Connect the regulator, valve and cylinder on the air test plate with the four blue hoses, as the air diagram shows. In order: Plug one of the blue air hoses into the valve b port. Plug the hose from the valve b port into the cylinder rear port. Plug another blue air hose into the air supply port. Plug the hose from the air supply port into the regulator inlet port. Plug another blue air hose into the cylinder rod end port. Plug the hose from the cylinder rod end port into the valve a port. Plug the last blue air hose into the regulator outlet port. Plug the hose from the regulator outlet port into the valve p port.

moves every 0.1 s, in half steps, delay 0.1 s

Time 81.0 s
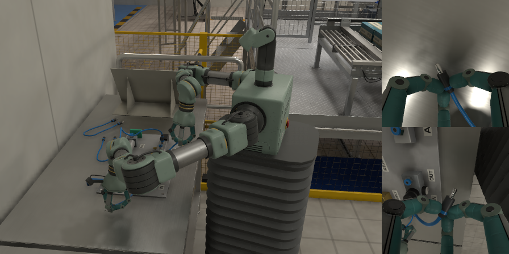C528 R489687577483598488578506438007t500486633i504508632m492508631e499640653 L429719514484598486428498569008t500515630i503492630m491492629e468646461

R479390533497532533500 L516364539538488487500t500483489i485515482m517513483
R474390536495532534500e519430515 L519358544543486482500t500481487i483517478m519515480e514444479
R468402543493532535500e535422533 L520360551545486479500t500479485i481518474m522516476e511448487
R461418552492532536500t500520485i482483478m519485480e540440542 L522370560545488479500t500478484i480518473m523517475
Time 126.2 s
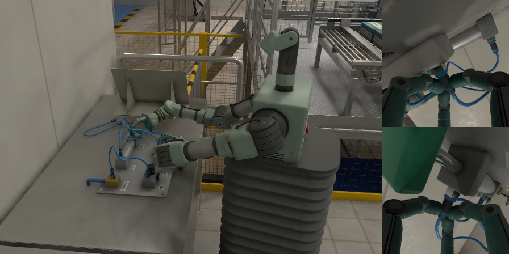C528 R429704635424519438562491422007t500487632i503509632m492509632e539691645 L463710606408519534466503406007t500515631i503492630m491492630e482674531

R504500498 L501498497
R504494498 L501492497
R504492498 L502490499
hold
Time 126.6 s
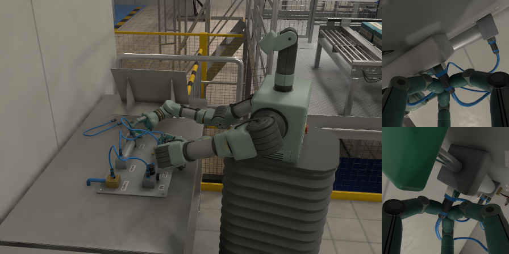C528 R429704635424520438562490422007t500487632i503509632m492509632e540691646 L463710606408521534465503406007t500515631i503492630m491492630e481674530

R503494496 L502494499
R503498496 L501498497
R503500496t500524481i479481471m524482472
Rt500521485i482482477m521483478
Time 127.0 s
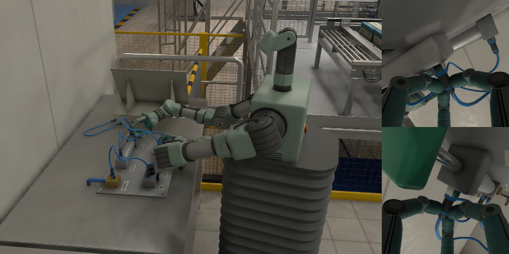C528 R429704635424520438562490422007t500487632i504509632m492509632e540692646 L463710606408521534466503406007t500515631i503492630m491492630e482674530

Rt500521484i482482476m522483477
Rt500523482i479481472m524482473
Rt500525479i478480468m526481469
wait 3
L500498500
hold
hold
Rt500525480i478481469m526482470 Lt500482487i483514480m518513482
Rt500518486i483484478m519485479 Lt500494496i493506494m507505495
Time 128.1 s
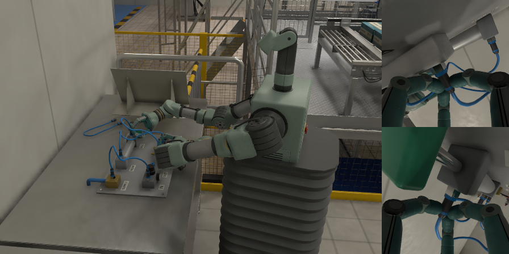C528 R429704635424520438562490422007t500487633i503509632m492509632e540692646 L463710606408521534466503406007t500515632i503492630m491492630e482674530

Rt500505495i498493493m505494494 Lt500501500i501500500m500500501
Rt500495500i511500500m493501500 L499498498t500502500i502499500m498499500
Rt500494500i513501501m491502501 Lt500503500i503498500m497498500
Rt500495500i514501501m490502502 Lt500503500i503498500m496498500
Ri511501501m491500502 Lt500504500i511497501m494499501
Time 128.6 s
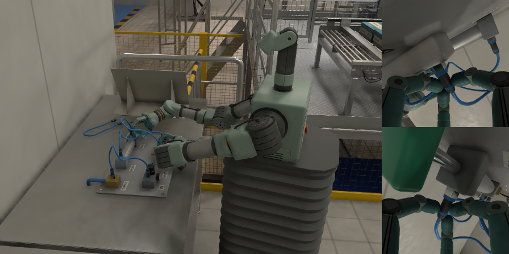C528 R429705635424520438562490422018t500482632i512509632m487510632e540692646 L463710607408521534466503406013t500519632i505491631m489491630e482674530

Rt500499500i508500501m496499501 Lt500502500i512497501m495500501
Rt500501500m499499500 Lt500499500i513497502m497500502
Rm501499500 Li513498503
Ri503499501 Li512499504m499500501
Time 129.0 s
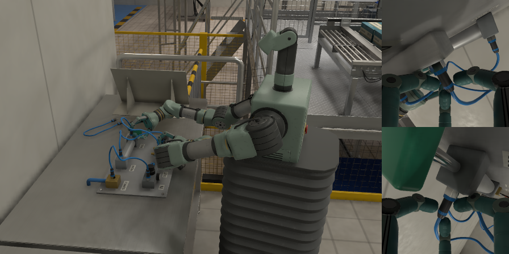C528 R429704635424520438562490422026t500480632i519511632m482510633e540692646 L463709607408520534466503406021t500520632i511488630m484490632e481674530

Ri502499501m502500500 Li512500504
R501498497 Li512500504
R502496499i501498501 L504504495i513501505
R504496500i500498501 L508502494i513501505
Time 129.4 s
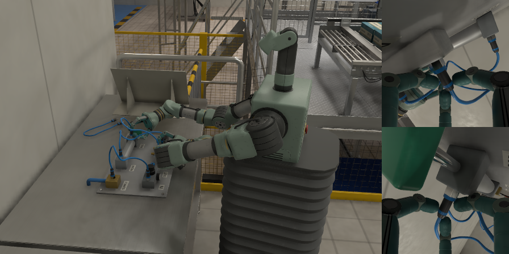C528 R429704635425520438562490422025t500481632i519511632m483510633e540691646 L463709607408520534466504406021t500519632i513489630m484490632e481674530

R509492504 L513492491i513502505
R516486510i499498501 L519478488499500498500i512502504e498502496
R530474518503500501500 L521450480503498494500e490494485
R543464527507500501500i498500500 L519422472512498485500i503501501
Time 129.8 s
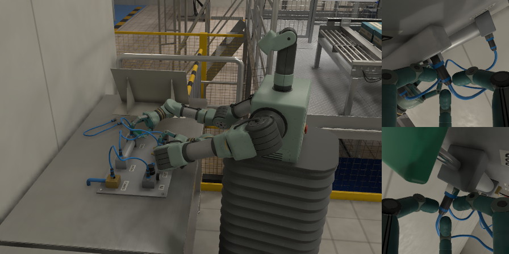C528 R430704636424520438562490422024t500481632i519509633m483510633e541692647 L464707606409521534466504406026t500519632i522491634m484490632e481675530

R557446531519498501500i498501499 L514394457526494468500i493500498
R563432530533496499500 L508380442539490453500i491499497e480504436
R567416524551492498500 L502380422547484442500i492499497e480504431
R567408517563490496500 L498388409550480436500e486504438
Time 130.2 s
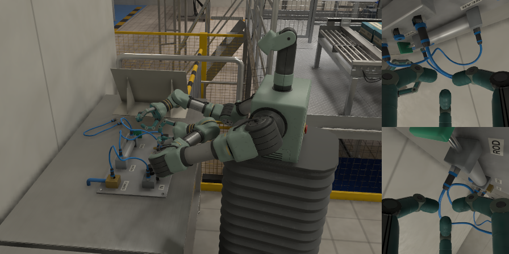C528 R441694642425529440563500422023t500481632i517509633m484510633e550692655 L467689598413536535473526407024t500519632i520490634m484490632e479675522

R567416512567486494500 L497408403546476436500e474478437
R566430511564484494500 L498428400539474441500i499500500e452420426
R569440511563480492500 L497440395534472444500e439370401
R585452512569474489500 L495446378534466440500e447344363
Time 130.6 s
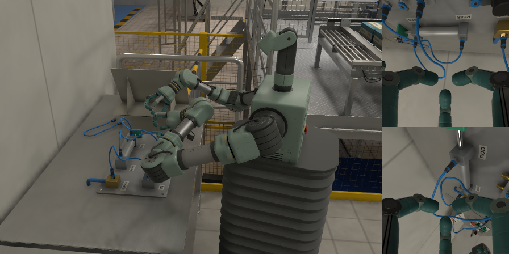C528 R451682645430551450568525431022t500481632i517510633m484510633e557680669 L466675584425555537498554416023t500519632i517490632m484490632e474671510

R605462515575468484500 L495448361535458432500e471366332
R622476518578460480500 L496448349534452426500e501398319
R630486520576456476500 L497448346531448425500e525434318
R633494521573452471500 L495448347527444425500e544444328
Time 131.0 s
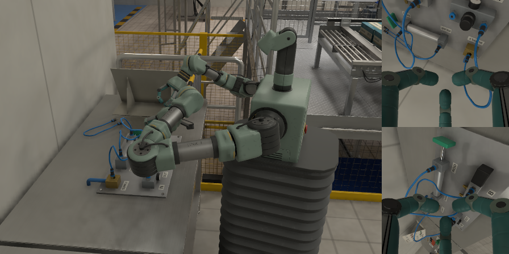C528 R469677649443575467581544460022t500481632i517510633m484510633e563665679 L465667561442574535539563433023t500519632i517490633m484490632e467646482

R630498520568450467500e520450521 L493446348520440426500e557446340
R626500520566446461500e524424524 L492444351516438426500e568442357
R621506520560444460500e519426519 L493442357510436427500e565442378
R609510520553448459500 L494442370505436432500
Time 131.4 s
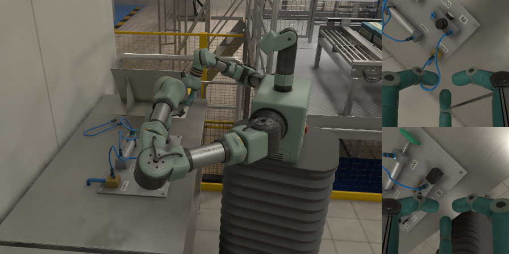C528 R495677654468595494594532511022t500481632i517510633m484510633e570654684 L465657530471591530586538467023t500519632i517490633m484490632e476636453

R593514515542454460500 L495444386500442439500
R569512511530466466500 L496456414497454454500
R547510507519476476500 L497468443495468469500
R524504503509488486500 L500482470496482484500
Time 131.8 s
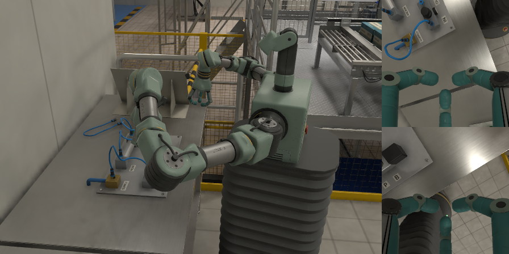C528 R511679657489598513591505540022t500481632i517510633m484510633e573643687 L464648511495597525600505499023t500519632i517490633m484490632e487626438

R512502501503494494500
hold
hold
L502498499500500500500
L502498499
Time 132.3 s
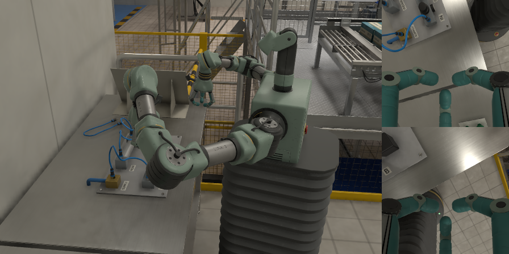C528 R513680658492599515590500544022t500481632i517510633m484510633e573641687 L464647508499597523600500505023t500519632i517490633m484490632e488623437

hold
hold
L503498501
R503498501 L505498502
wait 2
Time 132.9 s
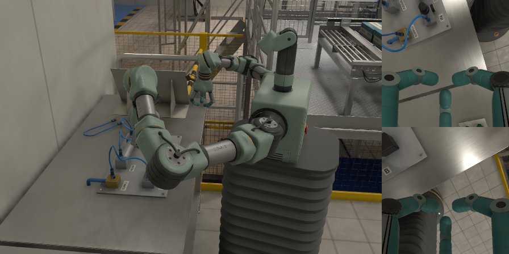C528 R513680658492599515590500544022t500481632i517510633m484510633e573642687 L464647508499597524600500505023t500519632i517490633m484490632e488623437

R502498499
hold
hold
B501497496
B505489484
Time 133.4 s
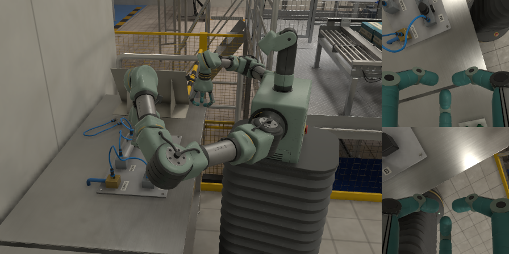C528 R513680658493599515590500544022t500481632i517510633m484510633e573642687 L464647508499597524600500505023t500519632i517490633m484490632e488623437

B510477468
B514464453
R503506519 B517455441
B520449433
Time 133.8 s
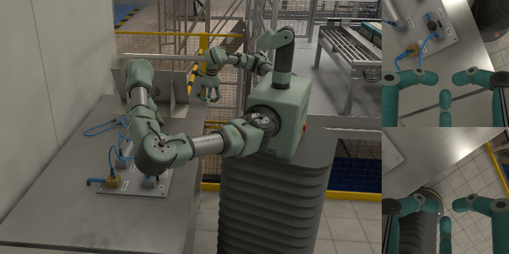C528 R522679671494598517593499536022t500481632i517510633m484510633e586642697 L461648526501597525600500496023t500519632i517490633m484490632e479623456

B520447429
B519449432
B517454439
B514462449
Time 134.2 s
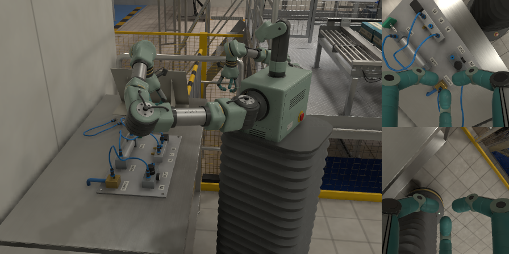C528 R554681711497599516599500515022t500481632i517510633m484510633e617642717 L462647583506597522597500474023t500519632i517490633m484490632e464623501

B510473463
B506486481
B505495490
B511497486
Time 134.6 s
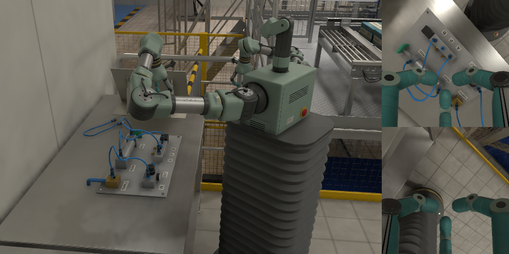C528 R570681723499599517600501506022t500481632i517510633m484510633e636641725 L467647604508597522594500466023t500519632i517490633m484490632e461623527

B522493472
B532487458
B540483447
B546480440
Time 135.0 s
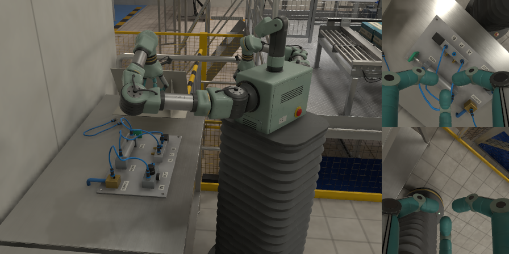C528 R576679731501598518600500496022t500481632i517510633m484510633e642642729 L462647622510597522590500457023t500519632i517490633m484490632e452623546

B548479436
B547479436
B544481440
B539483447
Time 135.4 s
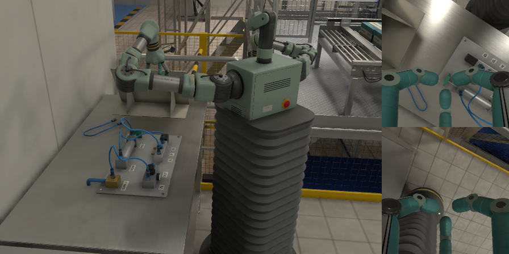C528 R596681754504599516598500478022t500481632i517510633m484510633e659642737 L464648669514597519581500441023t500519632i517490633m484490632e439623592

B532487457
B522491470
B511496485
hold
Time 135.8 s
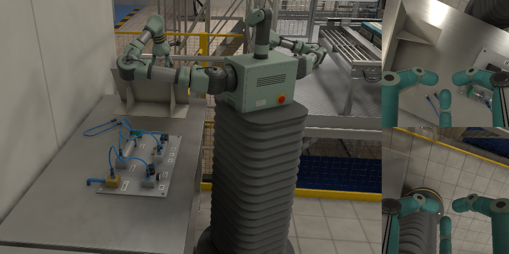C528 R610681765505599516594500467022t500481632i517510633m484510633e672641741 L469647695516597517573500432023t500519632i517490633m484490632e435623625

hold
hold
hold
hold
